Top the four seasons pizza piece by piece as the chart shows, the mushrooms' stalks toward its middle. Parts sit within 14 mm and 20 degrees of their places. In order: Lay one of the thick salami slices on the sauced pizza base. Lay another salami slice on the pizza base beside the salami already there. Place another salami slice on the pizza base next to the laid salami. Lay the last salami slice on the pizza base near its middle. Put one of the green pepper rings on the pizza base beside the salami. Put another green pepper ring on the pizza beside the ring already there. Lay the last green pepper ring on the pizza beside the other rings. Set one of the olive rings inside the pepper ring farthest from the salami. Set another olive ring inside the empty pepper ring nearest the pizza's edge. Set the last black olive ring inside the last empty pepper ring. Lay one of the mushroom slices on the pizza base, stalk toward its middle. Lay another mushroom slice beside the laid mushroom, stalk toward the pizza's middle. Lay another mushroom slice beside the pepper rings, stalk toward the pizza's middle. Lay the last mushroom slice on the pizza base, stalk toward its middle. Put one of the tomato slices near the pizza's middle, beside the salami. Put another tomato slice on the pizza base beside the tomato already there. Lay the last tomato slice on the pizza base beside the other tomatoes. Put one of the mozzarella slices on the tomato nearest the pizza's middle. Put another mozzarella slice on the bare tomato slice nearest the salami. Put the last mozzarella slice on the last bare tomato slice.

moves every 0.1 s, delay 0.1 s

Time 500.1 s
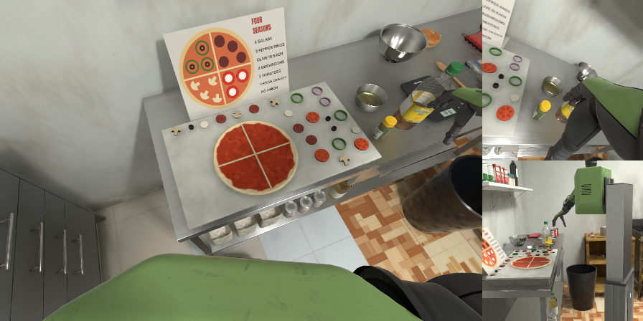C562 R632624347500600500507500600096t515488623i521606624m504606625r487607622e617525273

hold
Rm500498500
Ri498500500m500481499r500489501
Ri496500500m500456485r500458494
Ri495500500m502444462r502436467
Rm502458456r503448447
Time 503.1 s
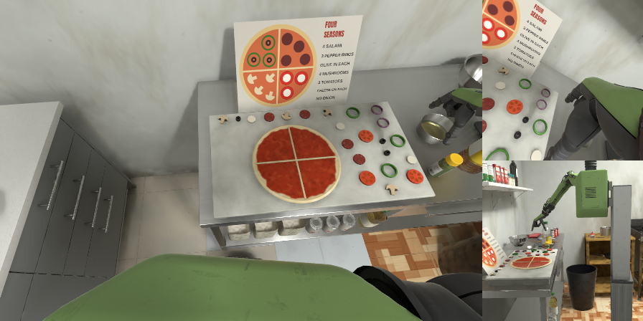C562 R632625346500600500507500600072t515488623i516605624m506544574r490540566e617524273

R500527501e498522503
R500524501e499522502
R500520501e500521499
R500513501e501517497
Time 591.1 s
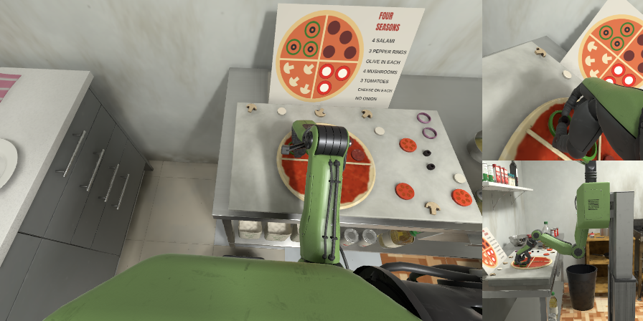C562 R541651343500600500500500600006t518532606i519561608m506545564r490542557e539630252

R500501500
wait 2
R500501500500500500500t500501500i500497499
R500499501t500501500i500499500
R500497501t500498500i500502500
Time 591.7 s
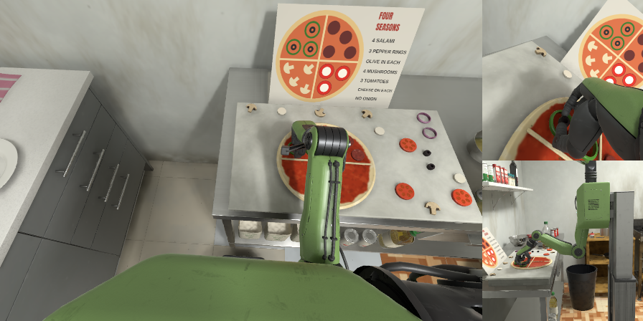C562 R541651344500600500500500600006t518532607i518561609m506545564r490542557e539631252

R500495501t500496501i500503500
R500495500t500496500i500504499
Ri500504500m500500501r500500501
Rt500500499m500499505r500499504
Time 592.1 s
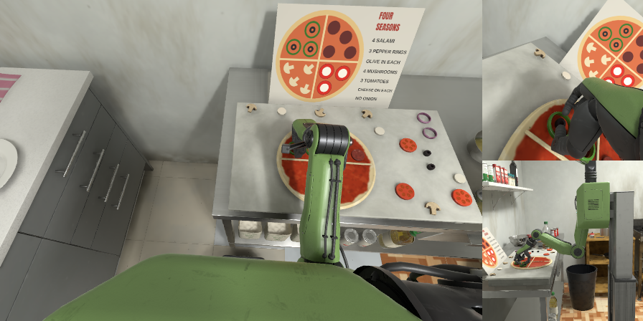C562 R541650344500600500500500600012t518528607i518565608m506545564r490542557e539630253

Ri499501500m500500506r500499505
Rm500500506r500499506
R501497500m500500505r500499505
R502494499m500499504
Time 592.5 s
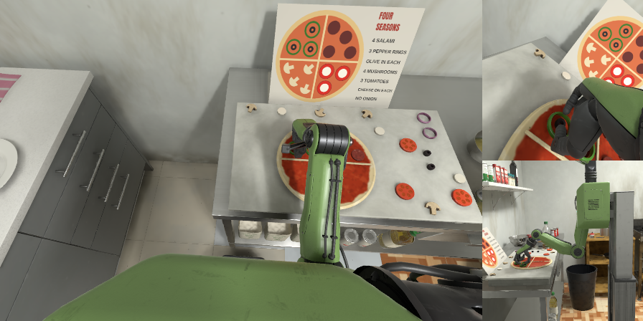C562 R541650344500600500500500600012t518528606i518566608m506544571r490541563e539630253

R504492499500502500500
R507492500500503500500t500499500
R511494500500505500500
R514497500500506500500i500501499
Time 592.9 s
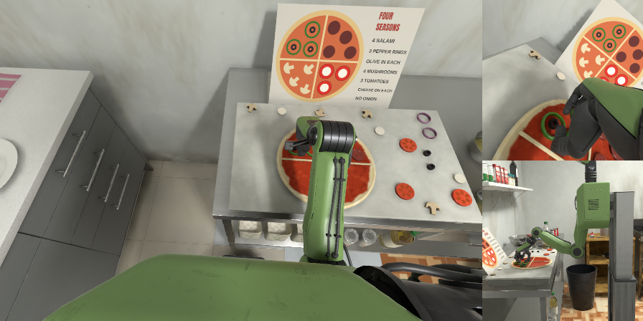C562 R544646343500600500505500600012t518528606i517566608m506543574r490540566e542630254

R517498500500507500500
R519497500500508500500t499499500i499502500
R521497500500509500500
R523498500500509500500t500498500i500501500
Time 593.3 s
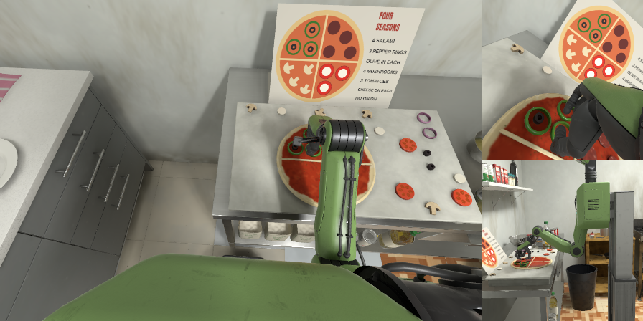C562 R551645343500600500515500599013t517527606i517567608m506543574r490540566e547630254

R525499500500510500500t500499500
R526500499500511500500t500499500i500501500
R528499498500512500500
R530498498500513500500t500499500i500502500
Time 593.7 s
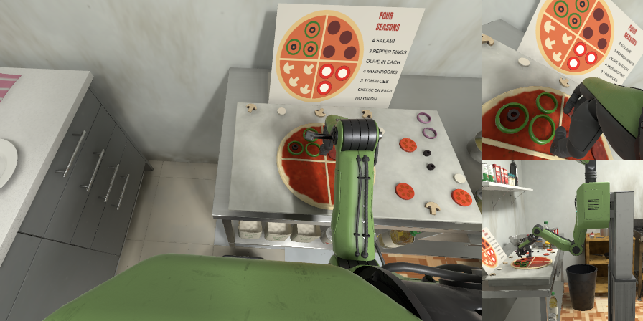C562 R564645343500600500533500594015t517526606i517568608m506543574r490540566e559629253

R532499498500514500500i500501500
R533501499500514500500t500498500i500501500
R534502499500515500500
R535502498500515500500i500501500
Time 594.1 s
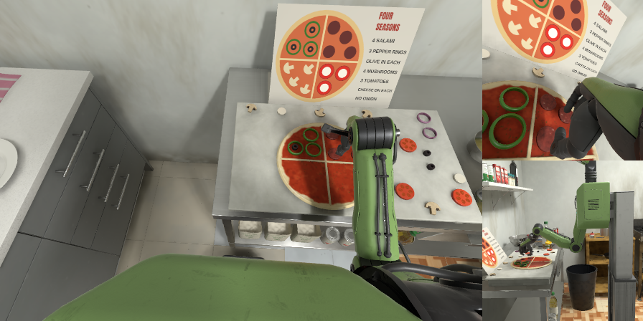C562 R578645342499600500553500585017t517524606i517570608m506543574r490540566e569626253

R535501498500515500500
R535500499500516500500
R535499499500516500500
R535499498500515499500
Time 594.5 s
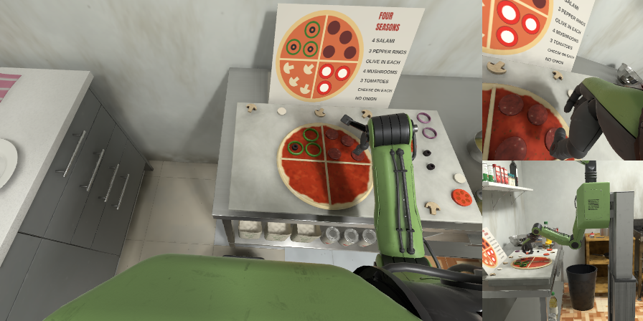C562 R593646342499600500572500569018t517524606i517570608m506543574r490540566e579622254

R534499497500515499500
R534500497500516500500
R534501498500516500500
R534501499499515500500
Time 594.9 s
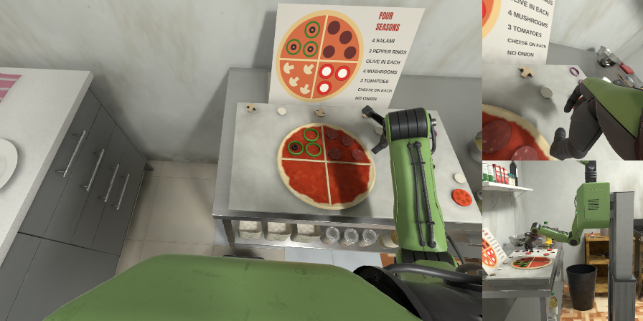C562 R608646341499600501586500550018t517524606i517570608m506543574r490540566e586617256

R533502498499514500500
R531502498500514499500
R530502498501512499500
R528502499500511499500
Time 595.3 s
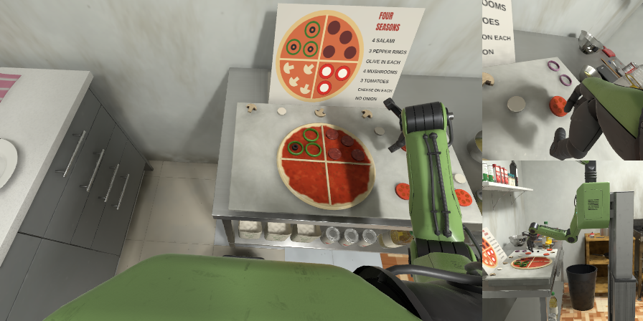C562 R622647340500600500595500531018t517524606i517570608m506543574r490540566e591613259

R526502498500510500500
R523502499500509500500
R521503498500508500500
R520503497500506499500
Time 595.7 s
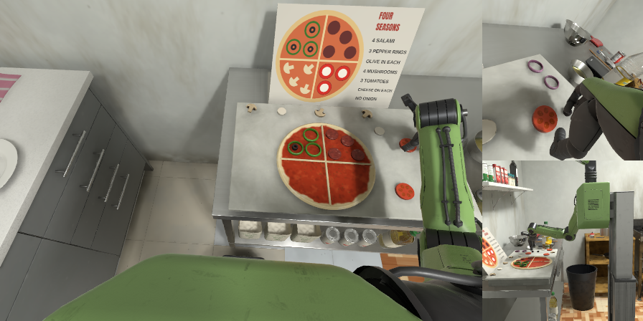C562 R632649340499600500598501517018t517524606i517570608m506543574r490540566e594610262

R518504497500505499500
R515506498500504500500
R512507499
R510508499
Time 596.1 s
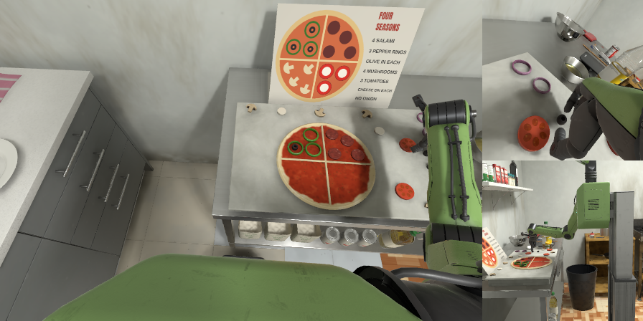C562 R639651339500600500599500512018t517524606i517570608m506543574r490540566e595608264

R506508499
R502507499500499500500
R500506499500498500500
R500505499
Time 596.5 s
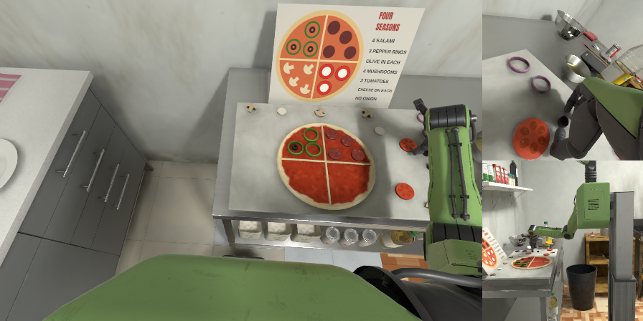C562 R641654339500600500599500513018t517524606i517570608m506543574r490540566e595608264

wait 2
R500500500
hold
Rt500504500i500496500
Rt500505500i500495500
Ri500495500
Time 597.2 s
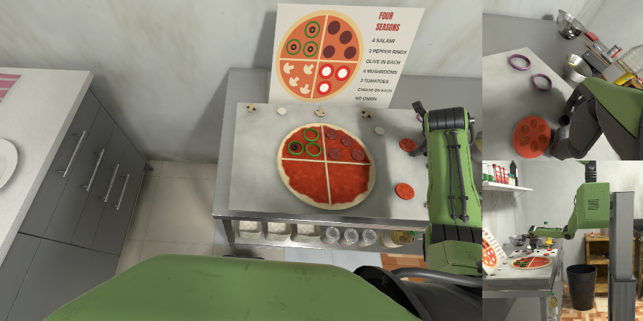C562 R641655339500600500599500514017t517524606i517570608m506543574r490540566e595609264

Ri501495500
Ri501495500
Rt500501500i501495500
Rt500503500i500495500
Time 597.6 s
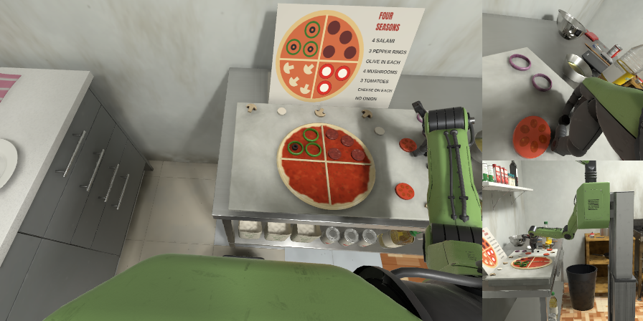C562 R641655339500600500599500514009t517529606i518562608m506543574r490540566e595609264

Rt500504500i500495500
Rt500502500i500499500
Rt500501499i500498498
Rt501503498i501496497m500500497r500500497
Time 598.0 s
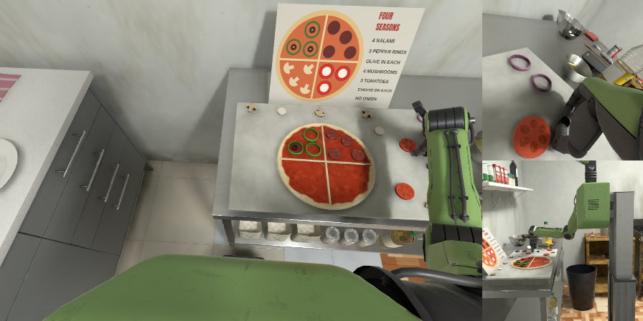C562 R641655339500600500599500514006t517530607i518560609m506543574r490540566e595609264

hold
Rt500503499i501495498m500500497r500500497
Rm500500497r500500497
R499496500m500500497
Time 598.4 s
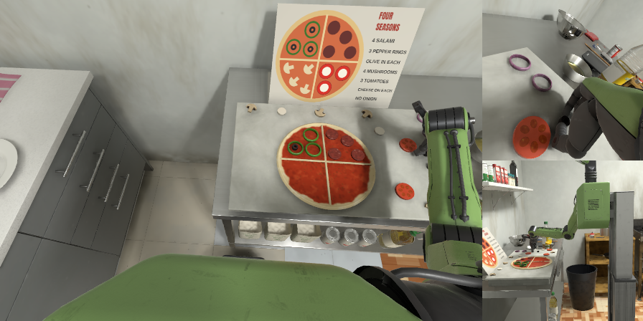C562 R641655339500600500599500514005t518531606i518560608m507543571r490540562e595609264

R499493500500501500500m500500497r500500497
R499491500
R497490501500501500500m500500497r500501498
R492490502500500500500
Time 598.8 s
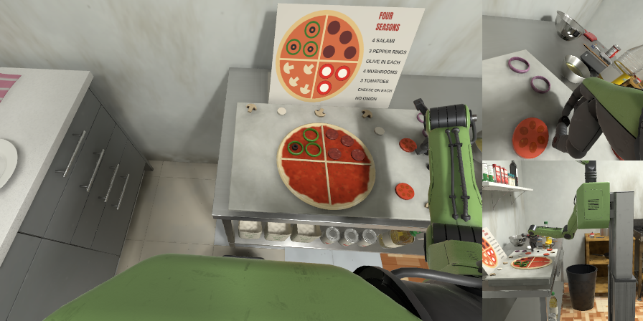C562 R640653339500600500599500513005t518532607i518560608m507543567r490540559e595608264

R488491502500498500500
R485494502500496500500i501494497m500501499r500501499
R483496502500494500500
R481496503500493500500
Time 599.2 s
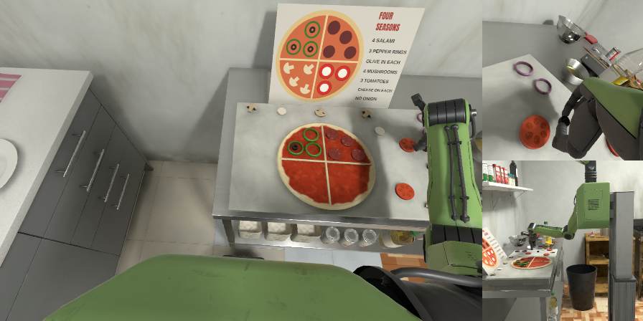C562 R635649340500600500599500517005t518532607i518560608m507544565r490542558e594609262

R479496504500492500500
R476496504500490500500
R475496505500489500500
R473497505500489500500
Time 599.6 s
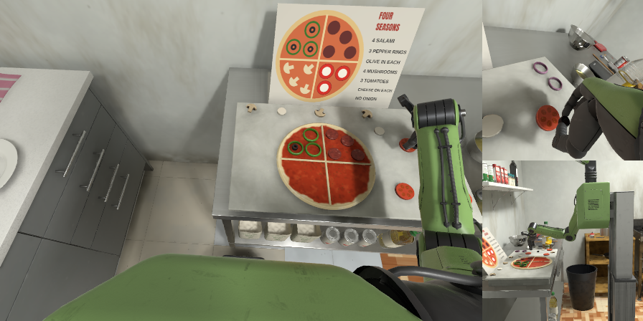C562 R625647341501600500595499530006t518532607i518560608m507544565r490542558e592612260

R471497506500488500500
R470497506500486500500
R468498507500485500500
R467498506500485500500
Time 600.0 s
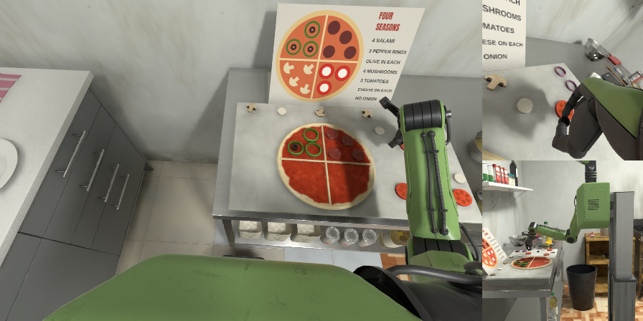C562 R613645344501600500587499548006t518532607i518560608m507544565r490542558e587616259

R465499506500485501500
R466501507500485501500
R467502507500485500500
R466501507500485500500
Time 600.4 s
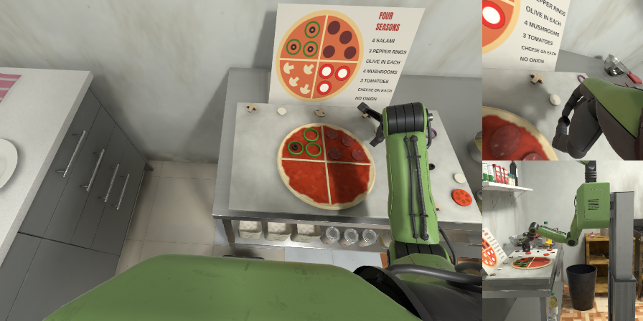C562 R599645347500600500574500567006t518532607i518560608m507544565r490542558e580620259

R465500506500485500500
R466500505500485500500
R467500504500486500500
R467499505500487501500
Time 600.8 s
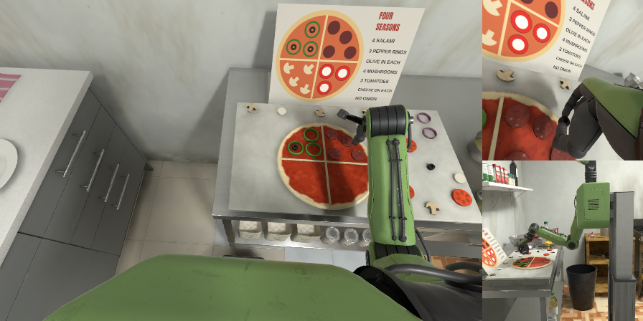C562 R586645349500600500559500581006t518532607i518560608m507544565r490542558e573623259

R468499506500487501500
R471500507500488500500
R474502506500489500500
R477503505500491500500
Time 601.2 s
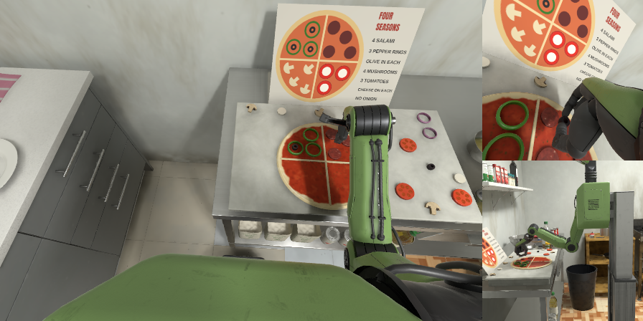C562 R571645351500600500540500592006t518532607i518560608m507544565r490542558e562626261

R478503504500491501500
R480502505500492500500
R482502505500493500500
R483504504500493500500
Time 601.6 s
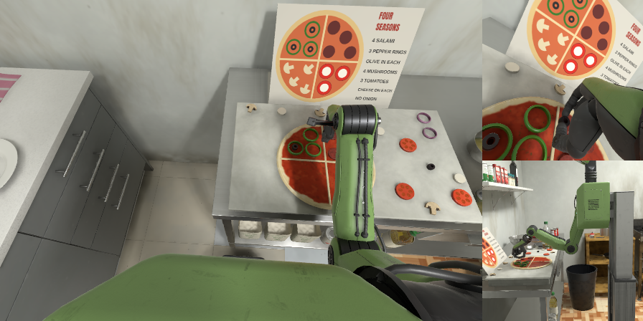C562 R562646354500600500528500596006t518532607i518560608m507544565r490542558e555627263

R484505502500494501500
R487506501500496501500
R491506501500496500500t498502499
R494507501500497500500
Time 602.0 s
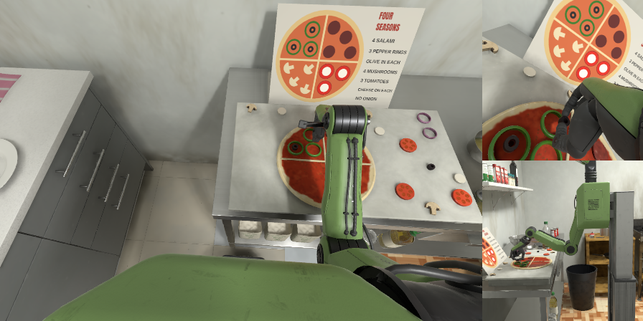C562 R557648355500600500520500598006t518532607i518560608m507544565r490542558e551627263

R496508500
R498507500
R499504500
R499502500
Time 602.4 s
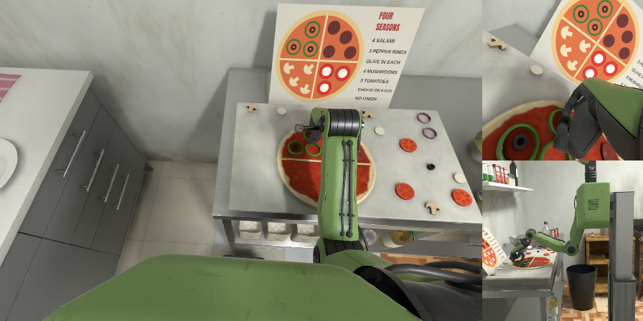C562 R555651355500600500518500598006t517532607i518560609m507544565r490542558e550628262

hold
R500500500
hold
Rt500501499i501495498
Ri500498499
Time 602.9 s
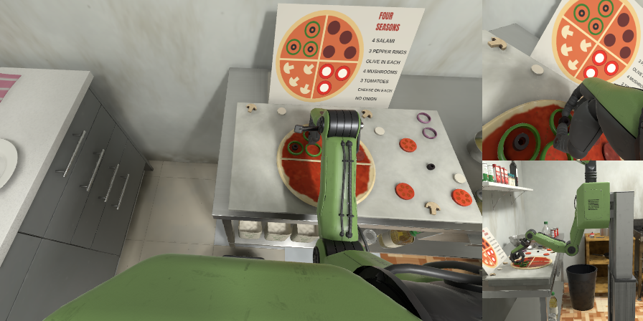C562 R555652355500600500518500598006t516532607i518560609m507544565r490542558e550628262

R500499500t500499500i500501500
R501496500t500497501i500502500
R501494501t500496501i500504500
Rt500496501
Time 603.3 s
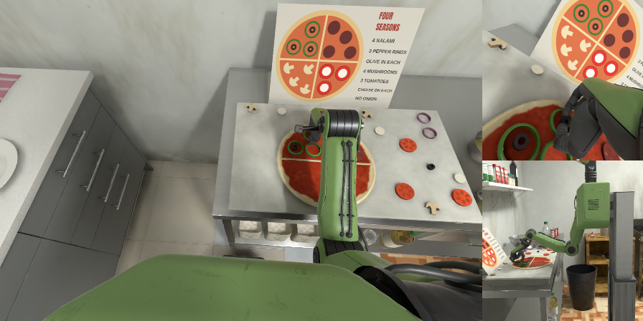C562 R555651355500600500518500598008t516530607i518562609m507544565r490542558e550628262

R500499500t500499499i499504499m500500503r500499502
Ri500502499m500499506r500499505
Rt501501499i500501499m500500506r500499506
Rm500500506r500499505
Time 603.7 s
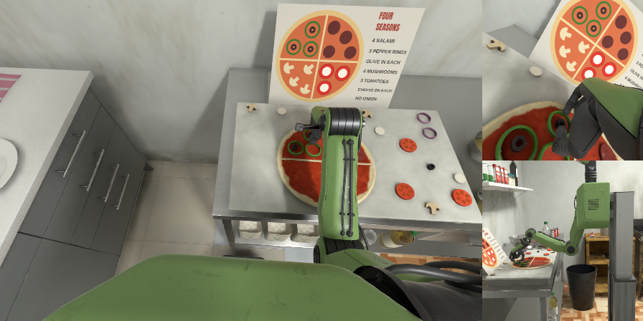C562 R555650355500600500518500598012t516528607i517566608m507544567r490541560e550628262

R500496500r500499504
R501493499m500500503
R504491498500502500500
R507492497500503500500t500499500
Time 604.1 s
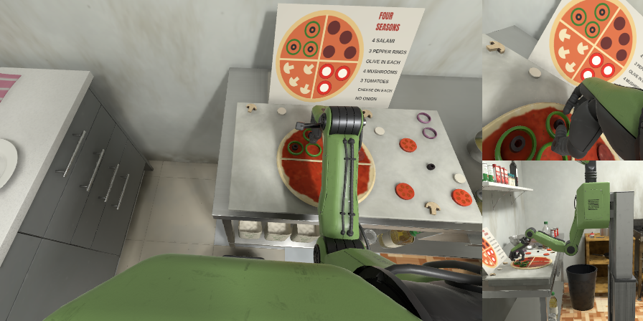C562 R555648355500600500518500598012t517528606i518566608m507544574r490540566e551628263

R511493496500504500500
R514495495500506500500i500501500
R516496495500507500500t500499500
R518497495500508500500t500499500
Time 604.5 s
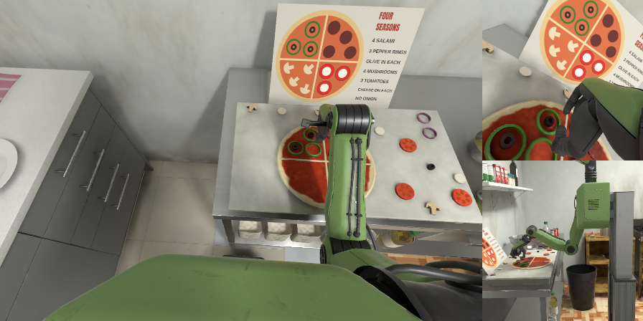C562 R560645353500600500526500597013t517527606i518566608m507544574r490540566e555627262

R520498494500509500500
R522499494500509500500t500498500i500501500
R524499494500510500500
R526500493500511500500i499502500
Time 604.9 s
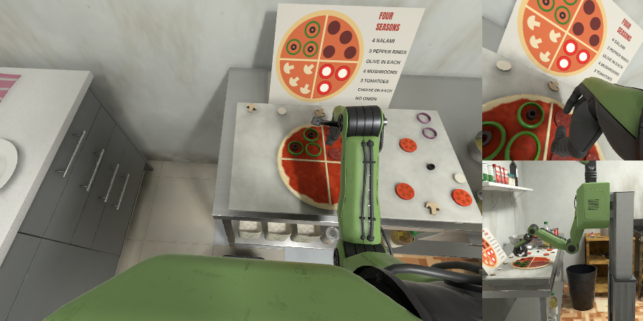C562 R569645350500600500539500592015t517526606i518567608m507544574r490540566e563626260

R528500491500512500500
R529500490500513500500t499499500i499502500
R531500490500514500500i500501500
R532501491499515500500t500498500i500501500
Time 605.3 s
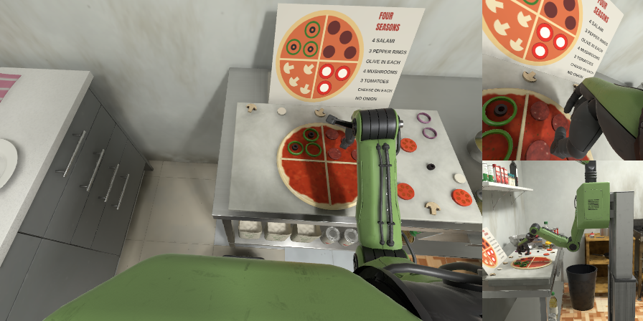C562 R582645346500600501556500583017t517525606i517569608m507544574r490540566e572624257

R533501490499516500500i500501500
R532501489500516500500t500499500
R532501489500516499500
R531499490500516499500
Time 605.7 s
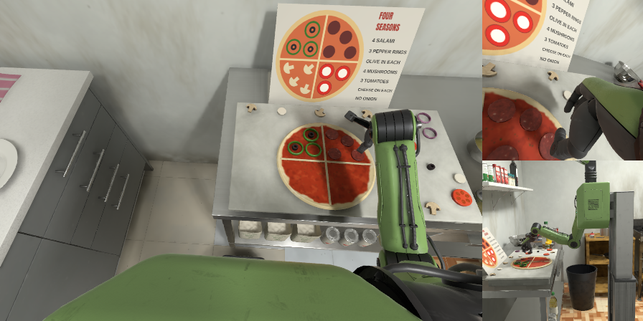C562 R594645342499600500572500569019t517523606i517570608m507544574r490540566e579621255

R530500490500516499500
R529502490500516499500
R529502490500516499500
R529501491500516499500
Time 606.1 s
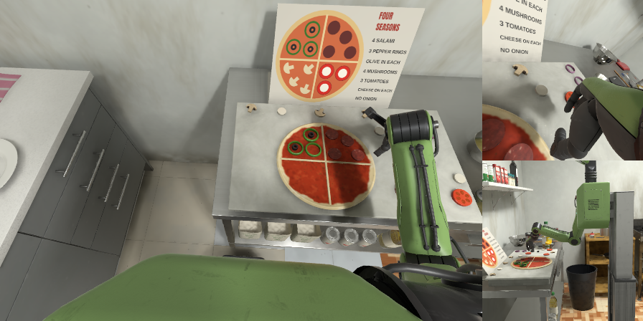C562 R609646338500600500588500547019t517524606i517571608m507544574r490540566e588617253

R528501491500516500500
R526501492500516500500
R525500493499515500500
R523500493500515500500
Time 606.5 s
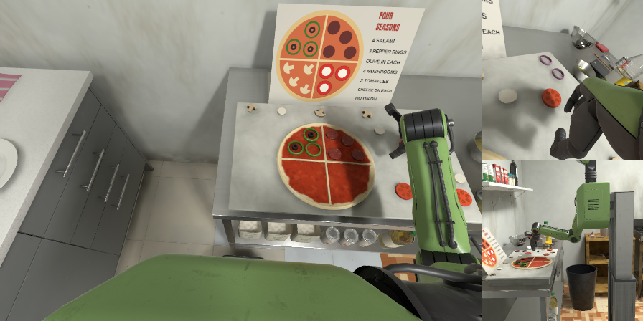C562 R620647334500600500597500524019t517524606i517571608m507544574r490540566e593613255

R523501492500515500500
R522502491500515500500
R520503492500513500500
R519503493500512500500
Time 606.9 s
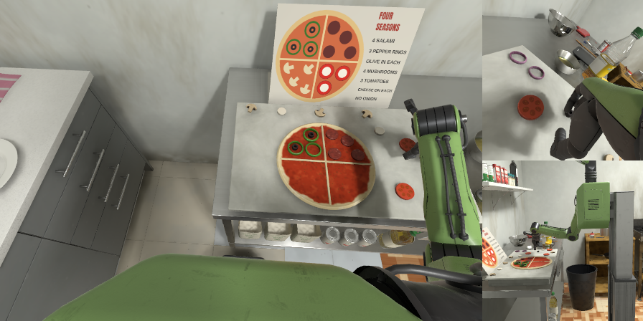C562 R629647331500600500600500504019t517524606i517571608m507544574r490540566e595611257

R517504494500510500500
R515506494500508500500
R512507495500505500500
R509508497500503500500
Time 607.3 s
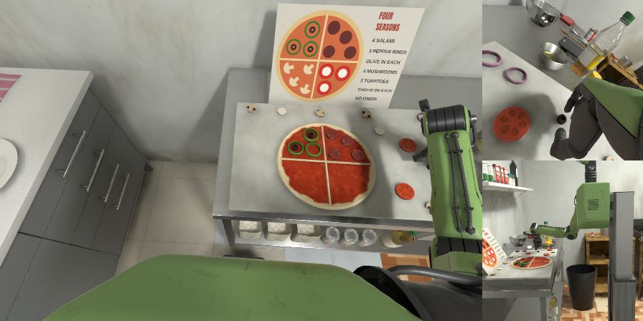C562 R637650328500600500599500487019t517524606i517571608m507544574r490540566e597609258

R505509497500500500500
R502509498500498500500
R500508499500498500500
R499506499500498500500
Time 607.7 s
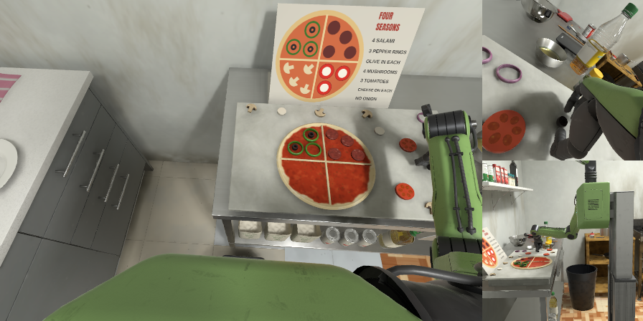C562 R639654327500600500599500487019t517524606i517571608m507544574r490540566e597609258

hold
R500501500
hold
hold
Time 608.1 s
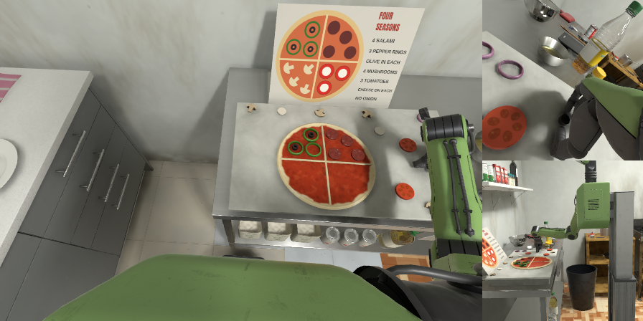C562 R639655327500600500599500488019t517524606i517571608m507544574r490540566e596610257

Rt501504500i501496500
Rt501505500i501495500
Ri500495500
Ri500495500
Ri500495500
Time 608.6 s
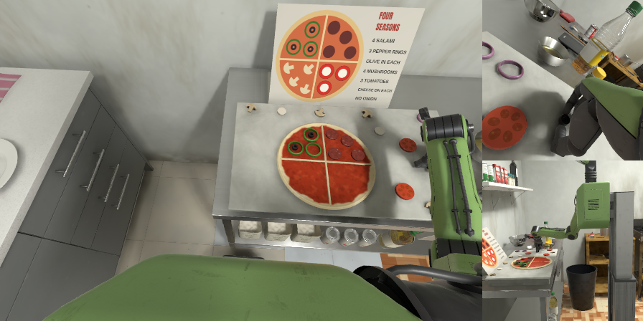C562 R639655327500600500599500488011t518528606i517565608m507544574r490540566e596610257

Rt500501500i501495500
Rt500503500i501495500
Rt500504500i501495500
Rt500502500i500499500
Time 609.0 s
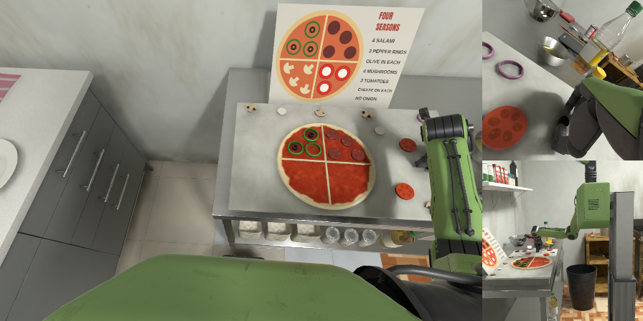C562 R639655327500600500599500488007t518530607i518560608m507544574r490540566e596610257

Rt500501499i500498498m500500499r500500499
Rt500503498i500496497m500500497r500500497
hold
Rt500504498i501495498m500500497r500500497
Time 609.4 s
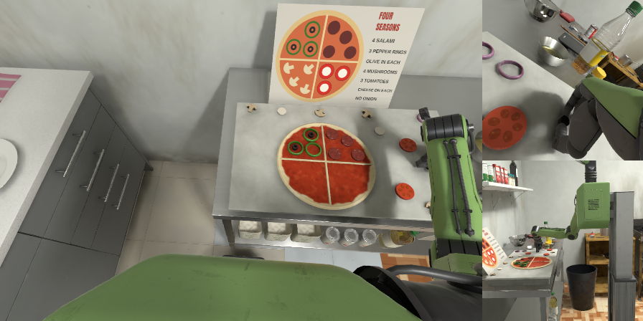C562 R639655327500600500599500488006t518531606i518560608m507544572r490540563e596610257

Rm500500497r500500497
Ri501495498m500500497
Rt500502499m500500497r500500497
R499497500
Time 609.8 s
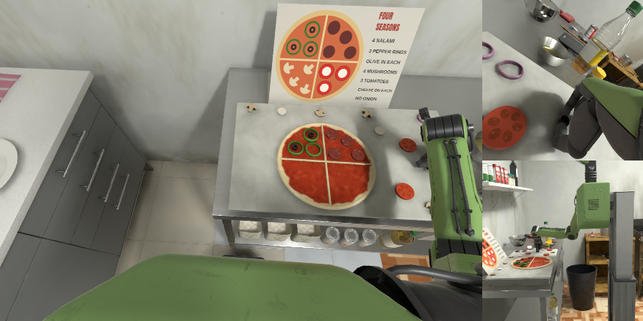C562 R639655327500600500599500488005t518532606i518560608m507544569r490540561e596610257

R499493500500501500500m500500497r500501498
R498490501500502500500
R495489501
R492491502500499500500m500501499r500501499
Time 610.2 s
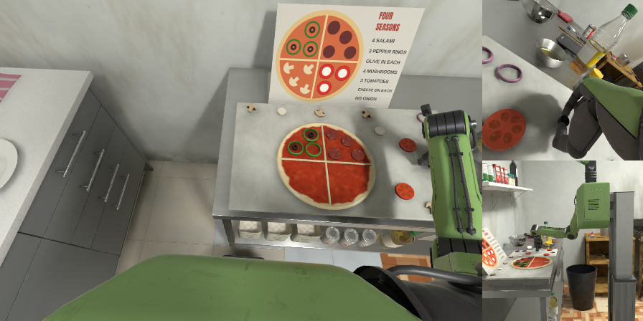C562 R638652328500600500599500487005t518532607i518560608m507544565r490541558e597609258

R488492502500497500500
R484494502500494500500
R482495503500491500500
R480496504500489500500
